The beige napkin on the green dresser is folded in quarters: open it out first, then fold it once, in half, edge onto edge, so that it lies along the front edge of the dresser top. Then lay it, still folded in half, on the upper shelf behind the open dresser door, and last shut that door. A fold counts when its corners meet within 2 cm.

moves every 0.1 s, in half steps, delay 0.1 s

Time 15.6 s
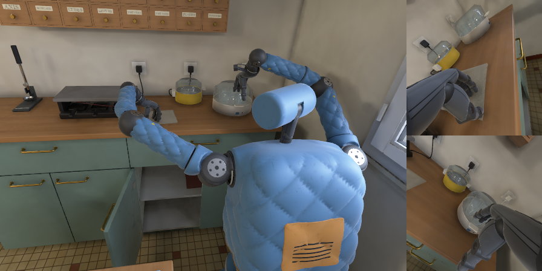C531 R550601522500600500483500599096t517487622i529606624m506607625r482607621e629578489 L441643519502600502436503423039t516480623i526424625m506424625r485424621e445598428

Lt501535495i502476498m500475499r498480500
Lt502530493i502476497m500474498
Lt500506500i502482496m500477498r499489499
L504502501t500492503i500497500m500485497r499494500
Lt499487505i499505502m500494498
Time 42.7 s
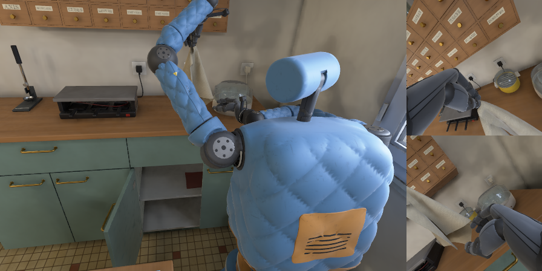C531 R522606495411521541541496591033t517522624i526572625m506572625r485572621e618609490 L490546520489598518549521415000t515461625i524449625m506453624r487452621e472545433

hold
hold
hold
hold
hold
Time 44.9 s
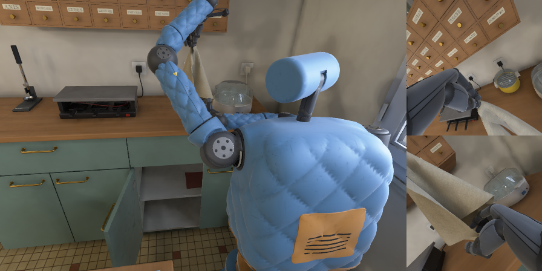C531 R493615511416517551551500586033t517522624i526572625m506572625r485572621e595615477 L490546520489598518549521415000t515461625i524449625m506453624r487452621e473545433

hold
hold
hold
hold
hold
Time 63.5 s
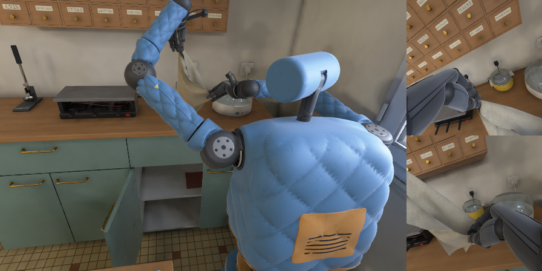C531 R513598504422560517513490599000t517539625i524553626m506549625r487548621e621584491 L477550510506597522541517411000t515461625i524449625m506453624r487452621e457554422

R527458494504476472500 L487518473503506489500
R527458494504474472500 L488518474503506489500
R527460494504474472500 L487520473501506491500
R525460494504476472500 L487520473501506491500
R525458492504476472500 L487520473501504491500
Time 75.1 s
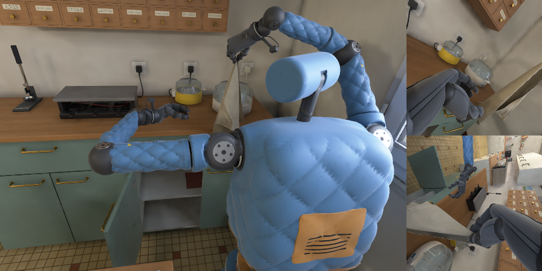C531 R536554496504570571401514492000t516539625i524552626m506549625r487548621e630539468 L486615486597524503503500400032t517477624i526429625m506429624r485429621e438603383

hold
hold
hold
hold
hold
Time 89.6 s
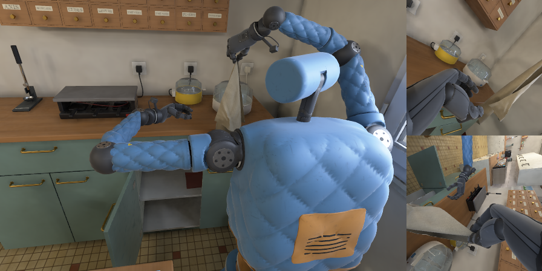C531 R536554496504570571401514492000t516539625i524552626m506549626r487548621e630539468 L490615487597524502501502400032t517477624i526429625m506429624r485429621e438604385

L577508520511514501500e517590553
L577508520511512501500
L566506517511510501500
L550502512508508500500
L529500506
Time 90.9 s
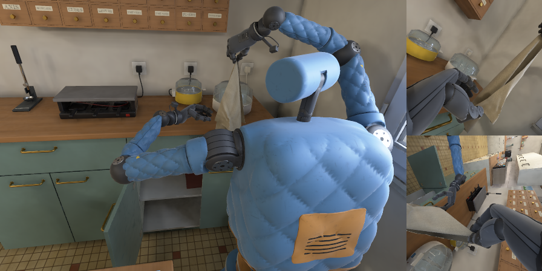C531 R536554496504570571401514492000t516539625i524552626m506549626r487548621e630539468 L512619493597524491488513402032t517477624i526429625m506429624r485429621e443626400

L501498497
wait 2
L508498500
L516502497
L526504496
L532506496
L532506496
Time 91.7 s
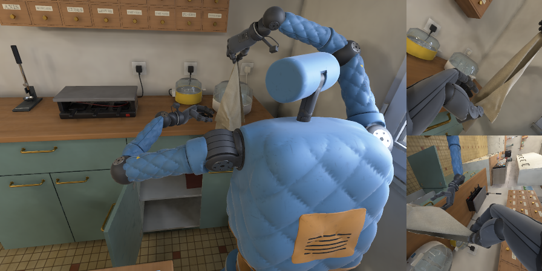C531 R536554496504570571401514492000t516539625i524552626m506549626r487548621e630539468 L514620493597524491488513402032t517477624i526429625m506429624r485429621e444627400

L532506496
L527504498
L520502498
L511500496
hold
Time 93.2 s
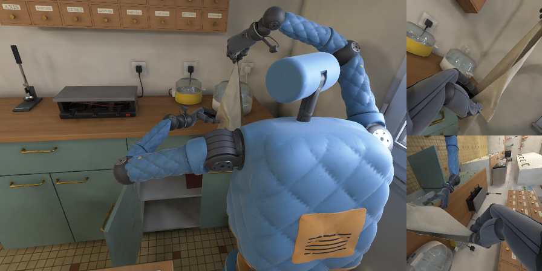C531 R536554496504570571401514492000t516539625i524552626m506549626r487548621e630539468 L522622492597524491488513402013t517469624i525439625m506438625r486436621e445629402

Lt500496500i499507500m500506500r500504500
Lt500495500i499507499m500506499r500504500
Lt500495500i499507499m500506500r500504500
Lt500495500m500506500r500504500
Lt500494500i500504499m500505500r500504500
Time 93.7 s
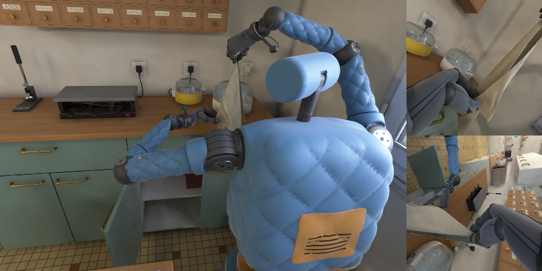C531 R536554496504570571401514492000t516539625i524552626m506549626r487548621e630539468 L522622492597524491488513402000t517463624i524448625m506447625r486442621e445629402

Lt500493500m500505500r500504500
Lt500495499m500502499r501507500
Lt501489496i499508497m500505498r501507500
Lt502483494i499511496m500506497
Lt502481494i499511496m500507497
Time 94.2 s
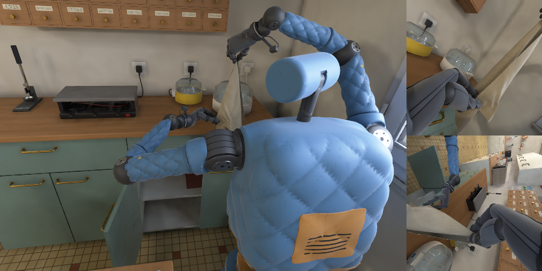C531 R536554496504570571401514492000t516539625i524552626m506549626r487548621e630539468 L522622492597524491488513402000t516462625i524449625m506450626r487450621e445629402

hold
Lt503482494i499510496
hold
hold
Lt504481494
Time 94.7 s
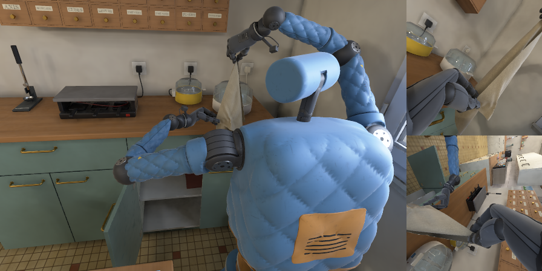C531 R536554496504570571401514492000t516539625i524552626m506549626r487548621e630539468 L522622492597523491488513402000t515462625i524452624m506451626r487452621e445629402

hold
hold
hold
hold
hold
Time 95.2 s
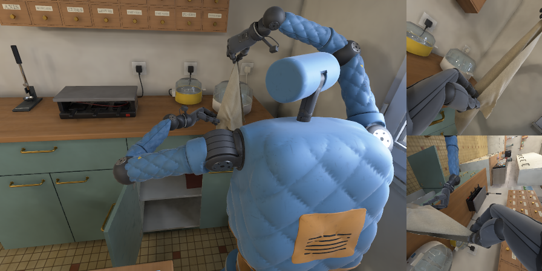C531 R536554496504570571401514492000t516539625i524552626m506549626r487548621e630539468 L522622492597524491488513402000t514462625i524452624m506450626r487452621e445629402

hold
hold
hold
hold
hold
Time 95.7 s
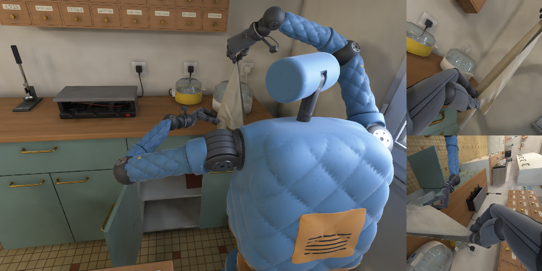C531 R536554496504570571401514492000t516539625i524552626m506549626r487548621e630539468 L522622492597524491488513402000t514462625i524451624m506450626r487452621e445629402

hold
hold
hold
hold
hold
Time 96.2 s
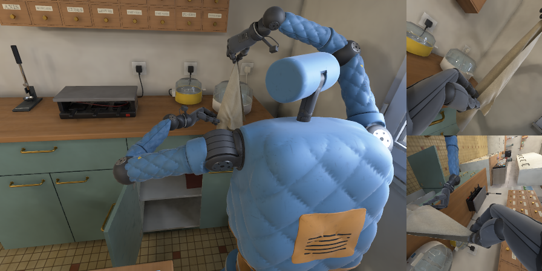C531 R536554496504570571401514492000t516539625i524552626m506549626r487548621e630539468 L522622492597524491488513402000t514462625i524452624m506450626r487452621e445629402

hold
hold
hold
hold
hold
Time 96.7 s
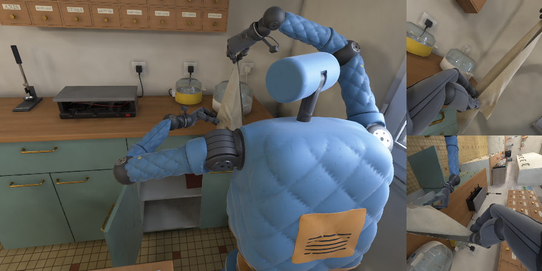C531 R536554496504570571401514492000t516539625i524552626m506549626r487548621e630539468 L522622492597524491488513402000t514461625i524451625m506450626r487452621e445629402

hold
hold
hold
hold
hold
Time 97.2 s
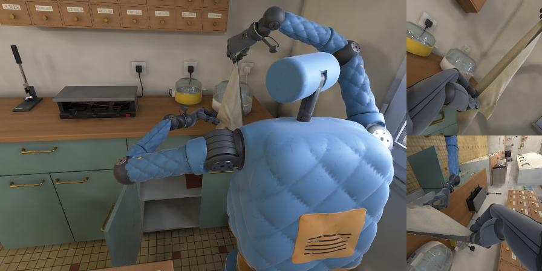C531 R536555496504570571401514492000t516539625i524552626m506549626r487548621e630539468 L522622492597524491488513402000t514461625i524451624m506450626r487452621e445629402

hold
hold
hold
hold
hold
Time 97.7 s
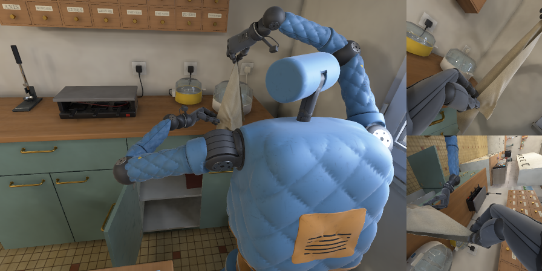C531 R536554496504570571401514492000t516539625i524552626m506549626r487548621e630539468 L522622492597524491488513402000t514461625i524450625m506450626r487452621e445629402

hold
hold
hold
hold
hold
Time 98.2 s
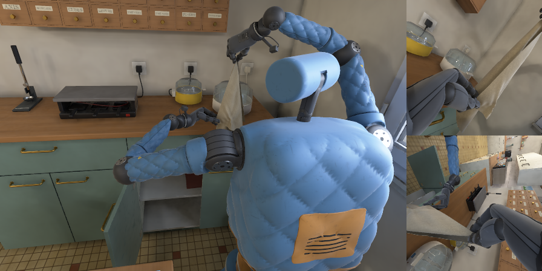C531 R536554496504570571401514492000t516539625i524552626m506549626r487548621e630539468 L522622492597524491488513402000t514461625i524451625m506450626r487452621e445629402

hold
hold
hold
hold
hold
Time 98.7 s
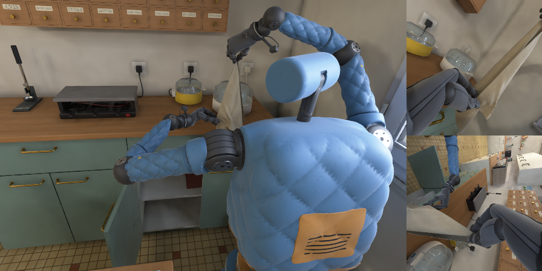C531 R536554496504570571401514492000t516539625i524552626m506549626r487548621e630539468 L522622492597524491488513402000t514461625i524451625m506450626r487452621e445629402

hold
hold
hold
hold
hold
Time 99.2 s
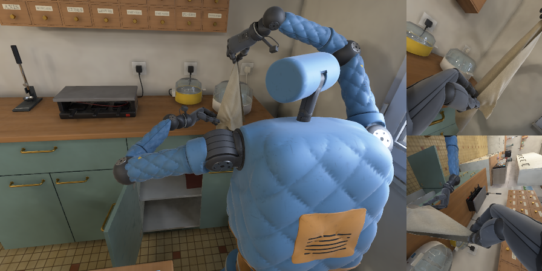C531 R536554496504570571401514492000t516539625i524552626m506549626r487548621e630539468 L522622492597524491488513402000t514461625i524451625m506450626r487452621e445629402

hold
hold
hold
hold
hold
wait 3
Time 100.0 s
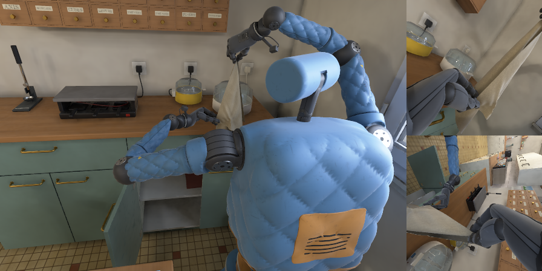C531 R536554496504570571401514492000t516539625i524552626m506549626r487548621e630539468 L522622492597524491488513402000t514461625i524451624m506450626r487452621e445629402

hold
hold
hold
hold
hold
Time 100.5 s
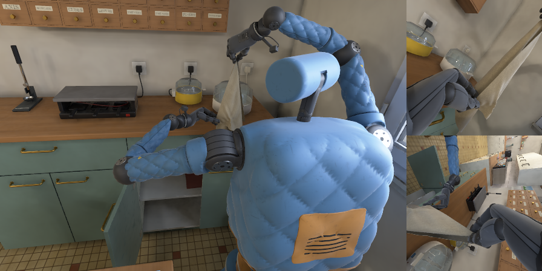C531 R536554496504570571401514492000t516539625i524552626m506549626r487548621e630539468 L522622492597524491488513402000t514461625i524451624m506450626r487452621e445629402

hold
hold
hold
hold
hold
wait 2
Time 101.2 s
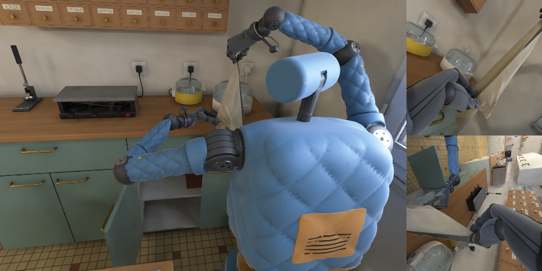C531 R536554496504570571401514492000t516539625i524552626m506549626r487548621e630539468 L522622492597524491488513402000t514461625i524451624m506449626r487452621e445629402

hold
hold
hold
hold
hold
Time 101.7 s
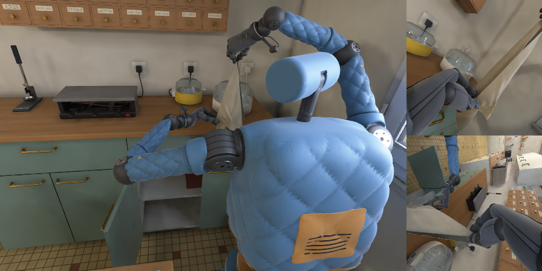C531 R536554496504570571401514492000t516539625i524552626m506549626r487548621e630539468 L522622492597524491488513402000t514461625i524451624m506449626r487452621e445629402

hold
hold
hold
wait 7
L501496497501500502500
R501498497497504503500 L492490496502500506500
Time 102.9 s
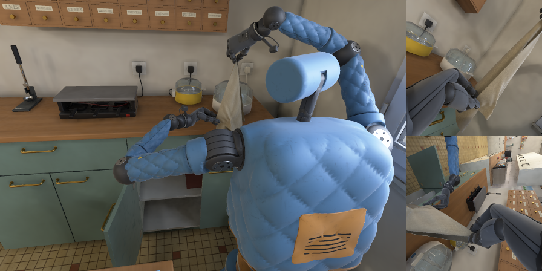C531 R536554496504570571401514492000t516539625i524552626m506549626r487548621e630539468 L522622492597524491488513402000t514461625i524451624m506449626r487452621e445629402

R499498498494508506500 L477482493504498511500
R496498499491514511500 L457468488506494519500
R491498499488520516500 L441458485506490525500e475426468
R489498497485522519500 L432452484506490532500
R491498499483524520500 L429450482506490534500
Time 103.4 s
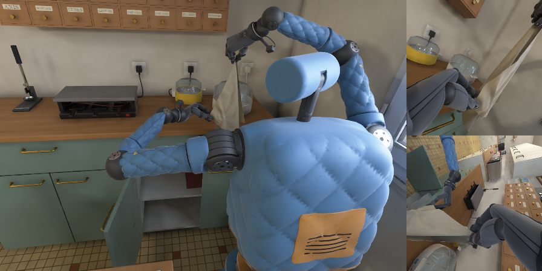C531 R534555496505575566400506501000t516539625i524552626m506549626r487548621e629539468 L513617491593537497490515402000t514461625i524451625m506449626r487452621e440618397

R492498500483526520500 L428450483508490533500
R490498501483524520500 L428450483508490533500
R489500497485524519500 L429448482508490533500
R489504499486524521500e492498496 L432448484508488533500
R487508500488522523500 L434450483508488533500
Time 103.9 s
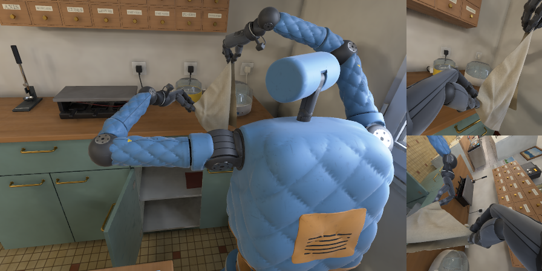C531 R531556495504585552404489525000t516539625i524552626m506549626r487548621e627539467 L492605487576564509495520402000t514461625i524451624m506449626r487452621e438596385

R485514498489520524500 L436448484510490532500
R483518499491518524500 L439448486512492532500
R482520502491518524500 L441450487510490532500
R481520500491518524500 L441450487511490534500
R482520497491518526500 L441450487512490532500
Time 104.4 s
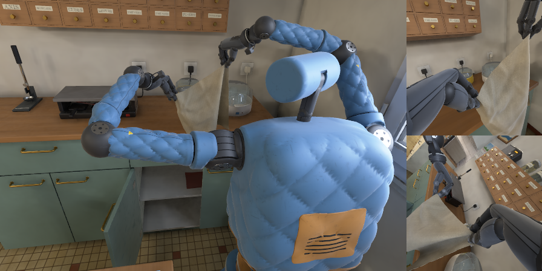C531 R525560496494590543415473544000t516539625i524552626m506549626r487548621e626539468 L473592485552582522497528404000t514460625i524451624m506450626r487452621e440582377

R482522497491518526500 L441450487512490532500
R481524500493520523500e489502499 L443452491510488532500
R480528502495520525500e482502497 L444460496510486532500
R478532503498520526500 L448470502510484531500
R477540507500522525500e470522511 L452478507508482527500
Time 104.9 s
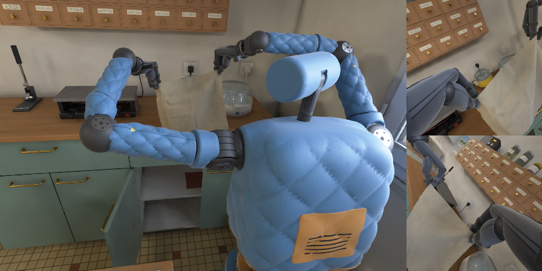C531 R519567496480590539432459561000t517539625i524552625m506549626r487548621e624540468 L455580483522591536498537407000t514460625i524451624m506450626r487452621e443575372

R478540509501522523500e464532518 L457484509510482524500
R483530505503516518500e470532518 L467488508508486518500
R490516501504510511500e479524513 L480492504504492513500
R497506499502506506500
L501496497
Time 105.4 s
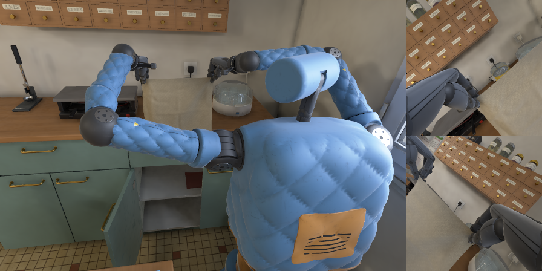C531 R512576498470585544451447570000t517539625i524552625m506549626r487548621e617546471 L443577486499590543502543410000t514460625i524451624m506450626r487452621e446570371

hold
hold
hold
hold
R504498499
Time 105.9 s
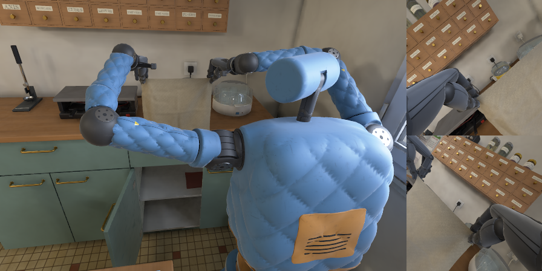C531 R512577498470585544453447570000t517539625i524552625m506549626r487548621e617546471 L443577486498590543502543410000t514460625i524451624m506450626r487452621e446569370

hold
hold
hold
hold
hold
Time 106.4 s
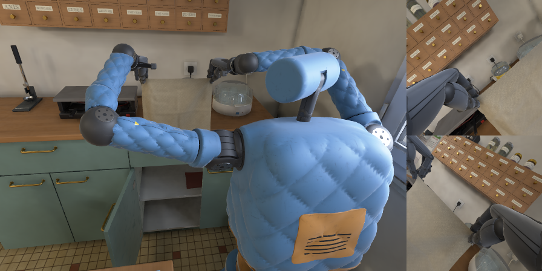C531 R512577498470585544452447570000t517539625i524552625m506549626r487548621e617546471 L443577486499590543502543410000t514460625i524451624m506450626r487452621e446569370

hold
hold
hold
hold
hold
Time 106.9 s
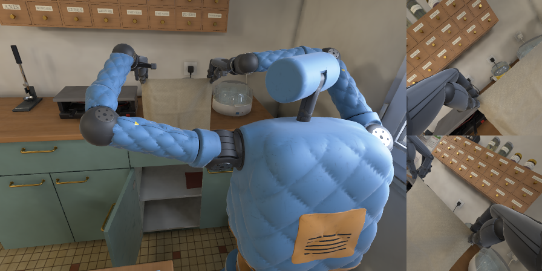C531 R512577498470585544452447570000t517539625i524552625m506549626r487548621e617546471 L443577486499590543502543410000t514460625i524451624m506450626r487452621e446569370

hold
hold
hold
hold
hold
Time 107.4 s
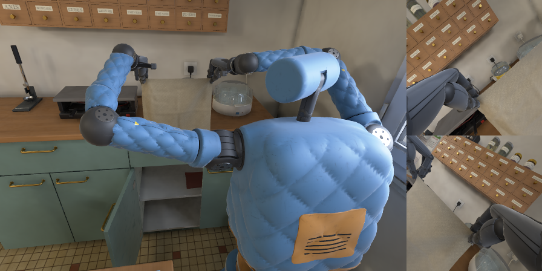C531 R512577498470585544453447570000t517539625i524552625m506549626r487548621e617546471 L443577486499590543502543410000t514460625i524451624m506450626r487452621e446569370

hold
hold
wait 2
R500500508 L498500507502498499500
R496506520 L493506519502496499500
R489514537501500502500e485538526 L487514538503494501500
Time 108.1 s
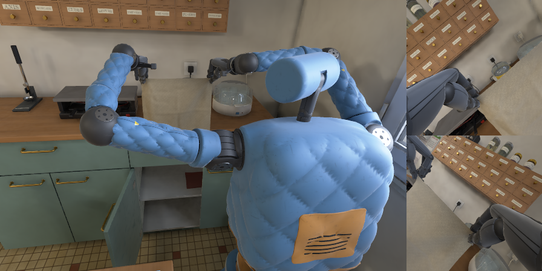C531 R512577499470585544452447570000t517539625i524552625m506549626r487548621e617547472 L443577487499590544503544410000t514460625i524451624m506450626r487452621e446569371

R483520552e480550531 L483520552504492501500
R481524558503500503500 L480522557504490501500
R480522557e477546520 L479520555504490501500
R485514540e480542517 L485514540504492501500
R493508525503500501500e489530512 L491508526
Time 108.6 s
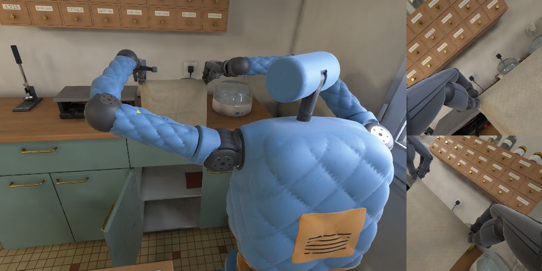C531 R507583513469584545453445569000t517539625i524552625m506549626r487548621e613557478 L437583500495589545509546412000t514460625i524451624m506450626r487452621e445565381

R499500511e494520508 L499500509504498501500
Re495510504 L502496499
hold
hold
hold
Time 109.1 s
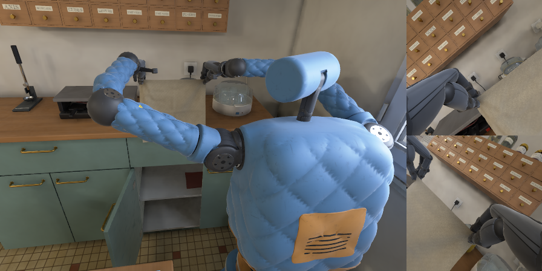C531 R505584516469583546454444569000t517539625i524552625m506549626r487548621e611561479 L436584504494588547511548413000t514460625i524451624m506450626r487452621e446563383

R502502499e496520508 L502504499e497512509
R502512499e494552521 L502514499e489536512
R503528501498500501500e491578530 L503526501497500499500e485558513
R503538503e489590533 L503536501e485570513
R503546501e487598531 L502546499e485578511
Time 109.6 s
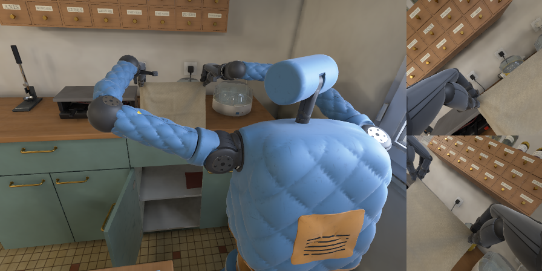C531 R505588517469583546454445569000t517539625i524552625m506549626r487548621e610571483 L436588505494588547511547412000t514460625i524451624m506450626r487452621e444570385

R502550499e486596529 L501550497e485580511
R503548497e487588525 L501546497e487576512
R503542497e486578521 L503542497e490572514
R504538499e485572519 L503538497e490572514
R502538499e485570517 L503538497e490574516
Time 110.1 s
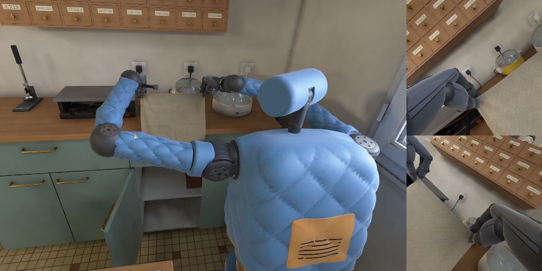C531 R505602517469584545454445570000t517539625i524552625m506549626r487548621e607595491 L436602505494588546511547412000t514460625i524451624m506450626r487452621e440592387

R502538499e485568517 L501538496e489578518
R503538497e485568517 L500540494e490582520
R503538495e482572516 L503540495e491580519
R503538497e482572516 L505538496e495556512
R504536499e481570514 L505536494e501532502
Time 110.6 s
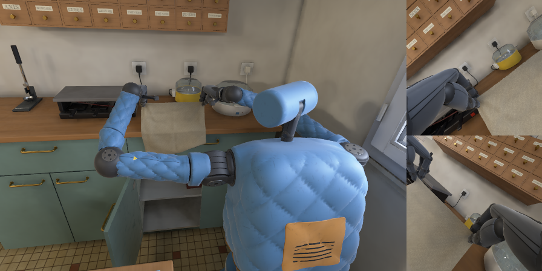C531 R505614517469584545454445569000t517539625i524552625m506549626r487548621e604614496 L436614506494588546511547412000t514460625i524451624m506450626r487452621e437613391

R503532497e481568512 L504534492e503522497
R503534495e478570511 L502534493e505520496
R503534495e478574509 L503532495e506524498
R503526495e475568506 L503524495e504528501
R505510494e475556501 L502512493e503524503
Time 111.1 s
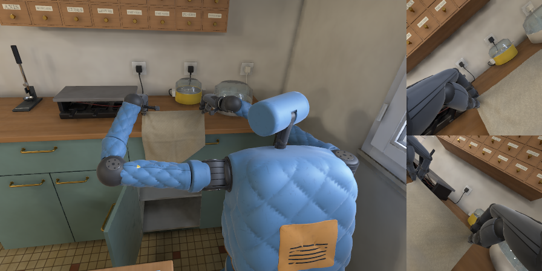C531 R505624517469584545454445569000t517539625i524552625m506549626r487548621e599633499 L436624505494588546511547412000t514460625i524451624m506450626r487452621e439619388

R505500494503500501500e480538496 L502500493503500501500e501514502
L503494495
hold
R502500499
hold
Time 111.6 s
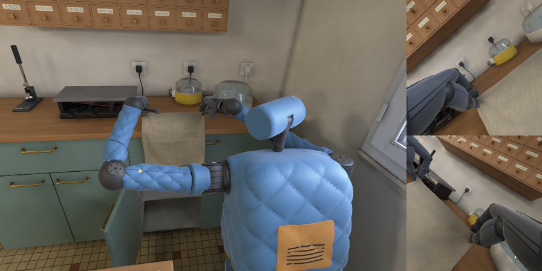C531 R505625516468583546454444569000t517539625i524552625m506549626r487548621e595641499 L436625504494588547511548413000t514460625i524451624m506450626r487452621e440622387

hold
L503498497
hold
hold
hold
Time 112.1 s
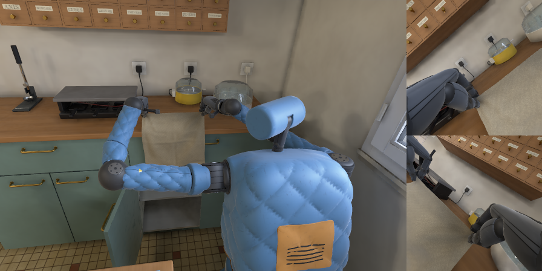C531 R505626516468583546454444569000t517539625i524552625m506549626r487548621e595641499 L436626504494588547511548413000t514460625i524451624m506450626r487452621e440622387

hold
hold
hold
hold
hold
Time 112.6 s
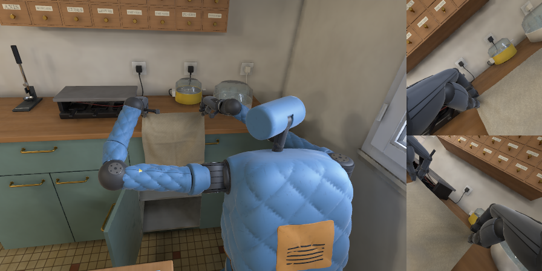C531 R505626516468583546454444569000t517539625i524552625m506549626r487548621e595641499 L436626504494588547511548413000t514460625i524451624m506450626r487452621e440622387

hold
hold
hold
hold
hold
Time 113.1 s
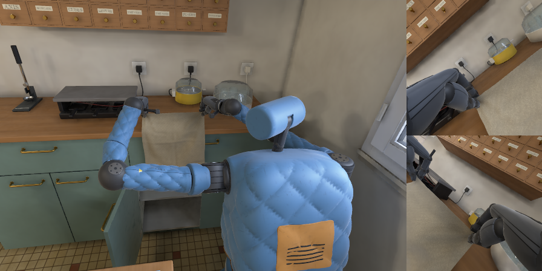C531 R505626516468583546454444569000t517539625i524552625m506549626r487548621e595641499 L436626504494588547511548413000t514460625i524451624m506450626r487452621e440622387

hold
hold
hold
hold
hold
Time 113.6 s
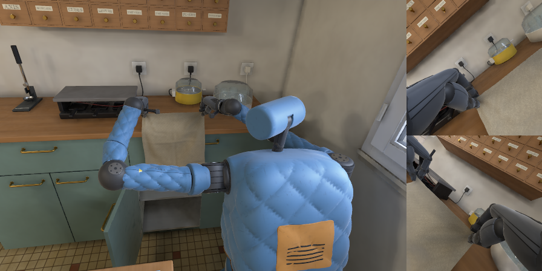C531 R505626516468583546454444569000t517539625i524552625m506549626r487548621e595641499 L436626504494588547511548413000t514460625i524451624m506450626r487452621e440622387

hold
hold
hold
R501502510e508494506 L501502510500498500500
R501506523e518486511 L500506521
R500510534e523484514 L499510532498498501500
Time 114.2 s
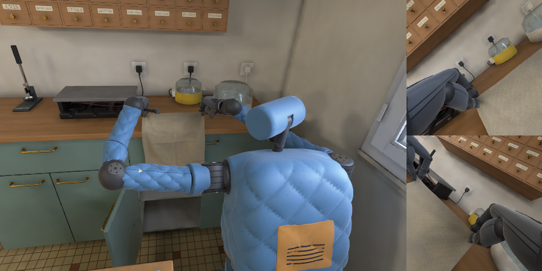C531 R505626517468583546454444569000t517539625i524552625m506549626r487548621e596640500 L436626505494588547512548413000t514460625i524451624m506450626r487452621e439622388

R500510534503500501500e521488512 L499510536500496500500e476568570
R499512536e520490510 L497514537500494500500e475610594
R497514545e523484512 L494516540500494500500e488626615
R498520559503500501500e527474513 L495522556500492500500e502602619
R497524572e529468512 L499524571500492500500
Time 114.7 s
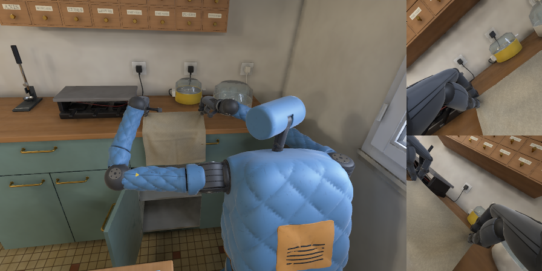C531 R504630528468582547454443568000t517539625i524552625m506549626r487548621e602636503 L434630516493588546515547413000t514460625i524451624m506450626r487452621e435643408

R496520575503500503500e521468506 L499518576501492502500
R495516571e509472501 L496516573501492502500
R494512567e501474497 L494512569501494502500
R491510566503500501500e493474492 L493510565501494502500
R491508566e486476488 L493506563501494502500
